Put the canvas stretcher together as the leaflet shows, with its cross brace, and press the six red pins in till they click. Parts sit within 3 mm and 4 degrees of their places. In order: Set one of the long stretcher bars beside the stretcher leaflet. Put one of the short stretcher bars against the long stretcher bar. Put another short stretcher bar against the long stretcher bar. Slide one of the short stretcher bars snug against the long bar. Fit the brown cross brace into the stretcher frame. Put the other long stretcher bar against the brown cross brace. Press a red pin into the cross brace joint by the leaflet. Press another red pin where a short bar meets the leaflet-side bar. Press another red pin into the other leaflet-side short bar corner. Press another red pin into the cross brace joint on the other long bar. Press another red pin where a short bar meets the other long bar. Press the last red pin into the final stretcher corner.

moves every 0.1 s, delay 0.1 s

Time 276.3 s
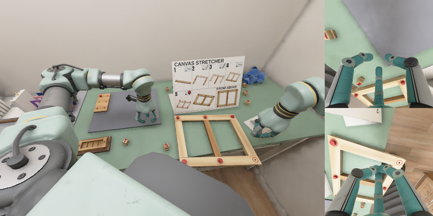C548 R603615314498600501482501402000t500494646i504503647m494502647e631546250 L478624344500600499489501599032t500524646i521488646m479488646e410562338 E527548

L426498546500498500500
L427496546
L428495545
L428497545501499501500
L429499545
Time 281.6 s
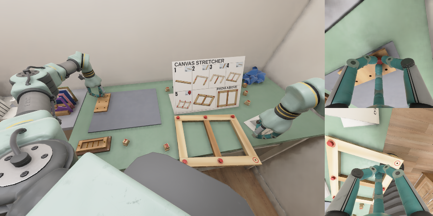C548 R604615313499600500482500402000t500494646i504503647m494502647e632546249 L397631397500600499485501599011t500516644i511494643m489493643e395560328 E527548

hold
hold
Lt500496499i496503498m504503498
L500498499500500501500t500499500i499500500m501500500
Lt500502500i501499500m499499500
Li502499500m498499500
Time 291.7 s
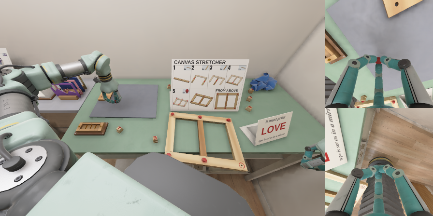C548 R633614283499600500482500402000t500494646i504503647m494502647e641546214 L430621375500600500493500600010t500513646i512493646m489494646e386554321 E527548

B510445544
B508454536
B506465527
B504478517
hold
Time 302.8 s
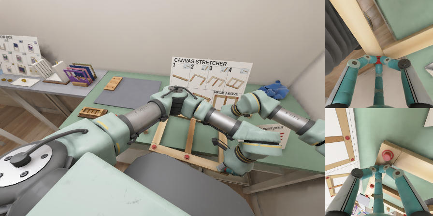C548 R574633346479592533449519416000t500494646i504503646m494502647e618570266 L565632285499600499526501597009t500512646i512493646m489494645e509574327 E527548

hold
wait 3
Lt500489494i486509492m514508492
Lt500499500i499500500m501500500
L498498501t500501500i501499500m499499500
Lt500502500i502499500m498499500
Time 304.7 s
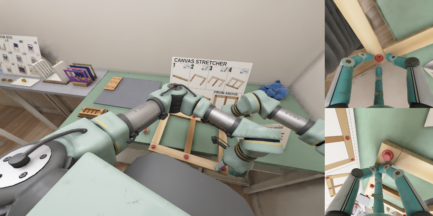C548 R574633346479592533449519416000t500494646i504503646m494502647e618570266 L564628285499600499525501597035t500526646i522487647m478487647e508572328 E527548

R499490499 L466442527
R500471499 L452451536e455469533
R502447497 L441463542e442479535
R509430491499500499500 L434472544
R519426481497500498500 L430476544
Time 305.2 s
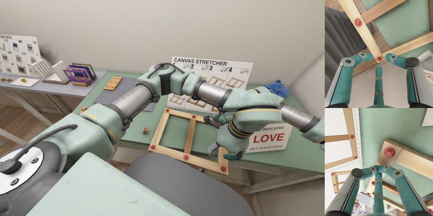C548 R574627345479592532449518416000t500494646i504503646m494502647e619565265 L551608295499600499525501597035t500526646i522487647m478487647e496558337 E527548

R532437470495500497500 L431478544
R545455460493500496500 L434480544
R555473453491500495500 L443483540
R560485451490500494500 L454487533
R564492451490500494500 L469490523
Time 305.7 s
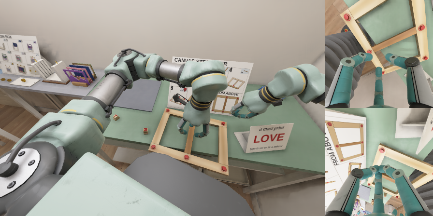C548 R588604334483595527450515415000t500494646i504503646m494502647e628550256 L526600313500600499526501597035t500526646i522487647m478487647e467552348 E527548

R565497452490500494500 L482494512
R566499451490500494500
R566500450490500494500
R564499451491500494500 L499499500
R560500453491500494500
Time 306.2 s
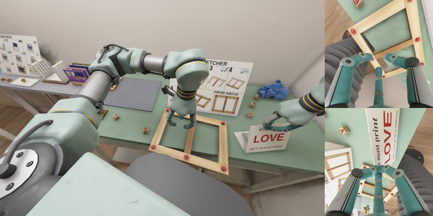C548 R613603315491599514451508413000t500494646i504503646m494502647e635544239 L518597319499600499526501597035t500526646i522487647m478487647e456550349 E527548

R555503457492500495500
R550510459492500495500
R540519466493500496500
R527529476
R514528486497500498500
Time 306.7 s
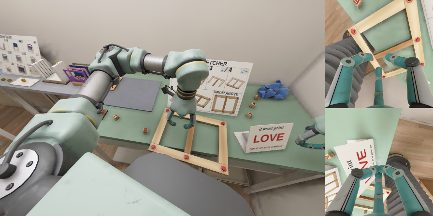C548 R635606298497600503451502413000t500494646i504503646m494502647e639542226 L518597319499600499525501597035t500526646i522487647m478487647e456550349 E527548

R505520493
hold
hold
hold
hold
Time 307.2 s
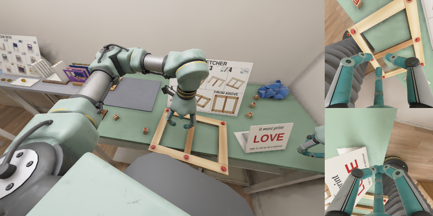C548 R639614294499600501451500413000t500494646i504503646m494502647e639546224 L518597319499600499525501597035t500526646i522487647m478487647e456550349 E527548

hold
hold
R498498501 L499499499
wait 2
R498498500
hold
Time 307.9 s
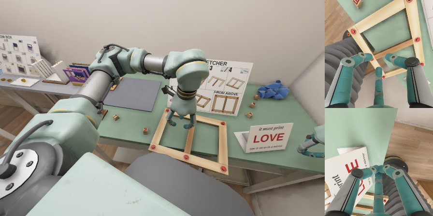C548 R639614295499600501451500413000t500494646i504503646m494502647e639546225 L518597319499600499525501597035t500526646i522487647m478487647e456550349 E527548

hold
hold
hold
hold
hold
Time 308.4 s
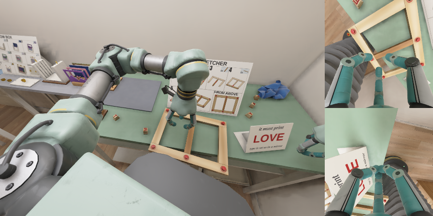C548 R639613295499600501451500413000t500494646i504503646m494502647e639546225 L518597319499600499525501597035t500526646i522487647m478487647e456550349 E527548

hold
hold
hold
hold
hold
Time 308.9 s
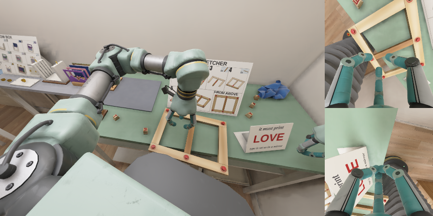C548 R639613295499600501451500413000t500494646i504503646m494502647e639546225 L518597319499600499525501597035t500526646i522487647m478487647e456550349 E527548

done
